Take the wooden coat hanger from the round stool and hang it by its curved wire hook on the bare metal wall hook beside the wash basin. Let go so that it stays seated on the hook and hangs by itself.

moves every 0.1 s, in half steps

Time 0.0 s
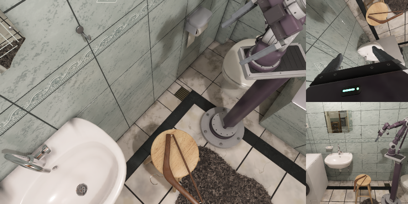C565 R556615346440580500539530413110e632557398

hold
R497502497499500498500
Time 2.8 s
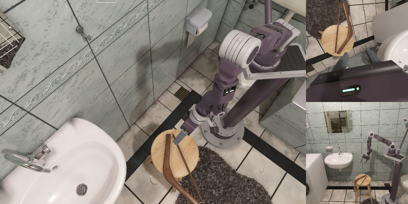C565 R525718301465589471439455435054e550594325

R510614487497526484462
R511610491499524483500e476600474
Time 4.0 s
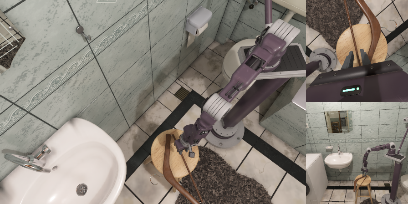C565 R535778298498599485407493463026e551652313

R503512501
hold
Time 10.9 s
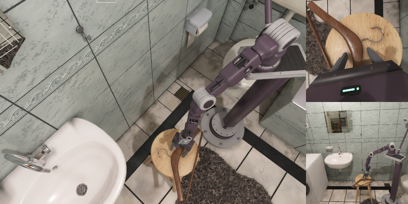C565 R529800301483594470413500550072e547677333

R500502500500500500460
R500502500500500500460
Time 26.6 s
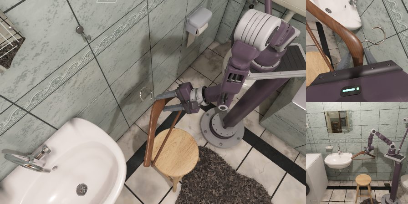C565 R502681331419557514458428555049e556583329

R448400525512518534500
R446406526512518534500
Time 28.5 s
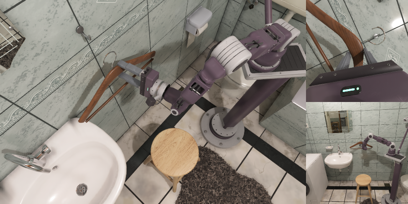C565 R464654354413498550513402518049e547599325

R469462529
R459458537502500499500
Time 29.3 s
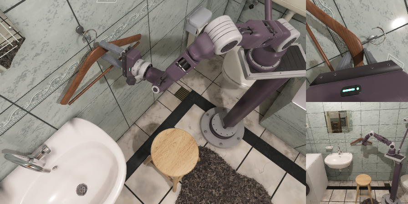C565 R449643368414498550512402517049e542595337

R471502523
R474510520
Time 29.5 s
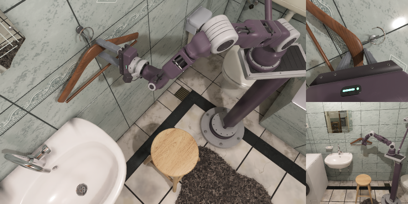C565 R445644371414498550512402517049e540596339

R478522514
R486530508
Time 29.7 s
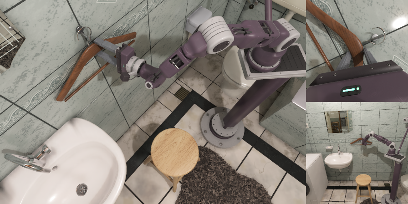C565 R443645372413498550512402517049e539599340

R495536504
R500532500
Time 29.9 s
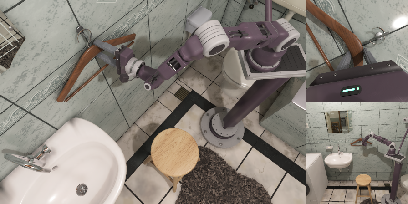C565 R442649373413498550512402517049e537602340

R499526498
R499516498
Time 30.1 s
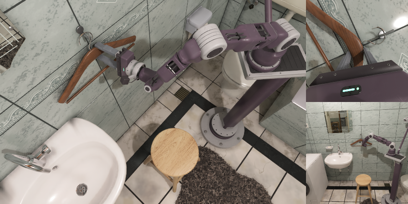C565 R442652373413498550512402517049e536604339

hold
hold
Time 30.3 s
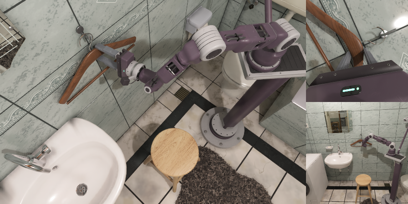C565 R442653373413498550512402517049e536605339

hold
R500500500500500500527
hold
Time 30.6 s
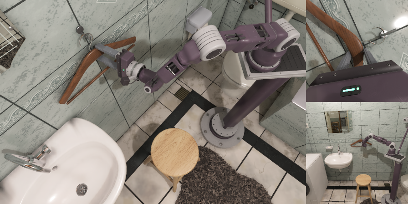C565 R442653373413498550512402517049e536605339

hold
hold
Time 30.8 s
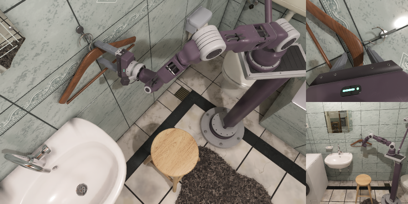C565 R442653373413498550512402517076e536605339

hold
hold
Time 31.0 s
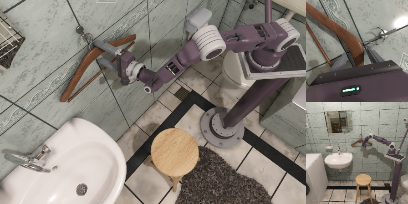C565 R442653373413498550512402517076e536605339

R506500498
R516500491
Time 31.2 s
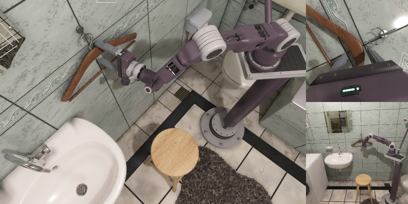C565 R443653372413498550512402517076e536604339

R533500481
R551502472
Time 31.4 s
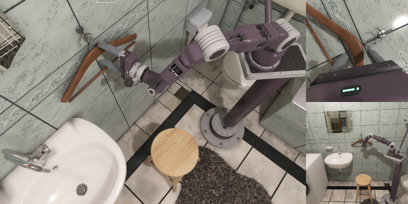C565 R447653370413498550512402517076e538603337

R566502461
R579502455
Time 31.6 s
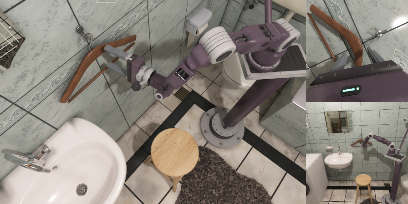C565 R454653366413498550512402517076e540601334

R582502454
R577502456
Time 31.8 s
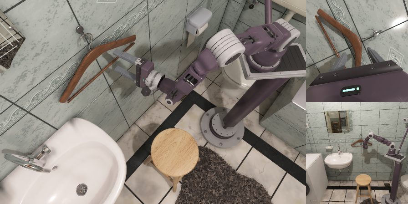C565 R462653361413498549512402517076e544599330

R561502465
R542502475
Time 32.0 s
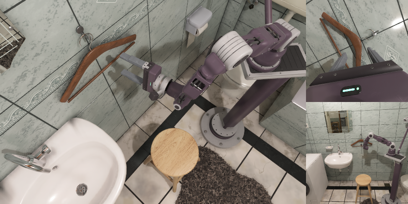C565 R468653358413498550512402517076e547597327

R524502485
R510500493
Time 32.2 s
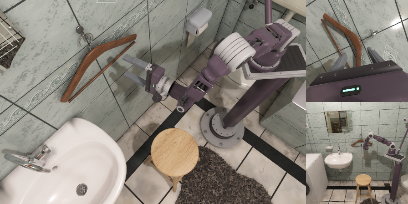C565 R470653356413498550512402517076e548597325

hold
hold
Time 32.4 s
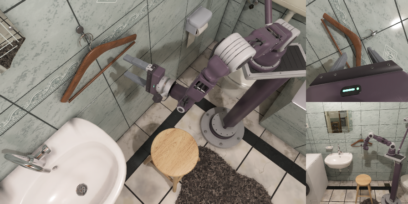C565 R470653356413498550512402517076e549597325

hold
hold
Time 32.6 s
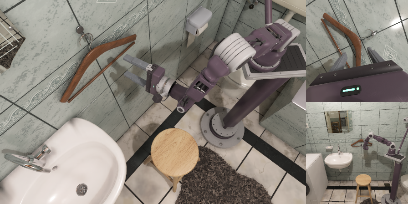C565 R470653356413498550512402517076e549597325

hold
hold
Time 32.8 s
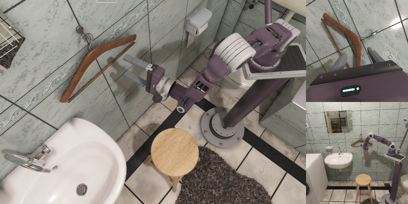C565 R470653356413498550512402517076e549597325

hold
hold
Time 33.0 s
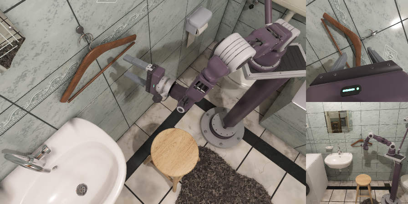C565 R470653356413498550512402517076e549597325

done
